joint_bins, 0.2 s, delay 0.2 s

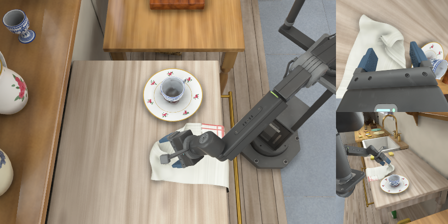R joints 4 63 54 -42 46 -151, 669 -167 74, 34 -50 -79, -21 -86 46, 80. Camera 862 46 1039, -27 -30 -92, -72 70 -2

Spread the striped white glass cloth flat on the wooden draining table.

127 129 132 115 126 123 216
